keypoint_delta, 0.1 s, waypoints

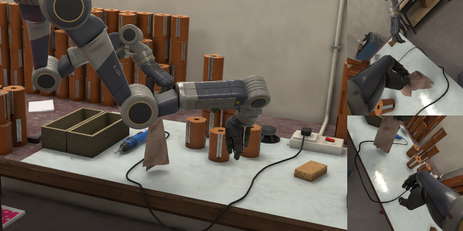R 195 565 1463, 5 100 1, -19 0 98, 29, tips 15 25 124, 21 69 125, 4 69 126, -13 69 122, -27 71 110. L -29 495 1649, 0 100 0, -87 0 49, 0, tips 14 -38 124, 22 -50 126, 4 -51 125, -13 -47 122, -28 -49 109. Camera 718, 1 30 95, 100 -4 0

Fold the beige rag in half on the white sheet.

R500500500499500504501500496t500500500i500500500m500500500r500500500l500500500 L499493502499500501499500501t501493498i499505499m500500500r500499500l500500500
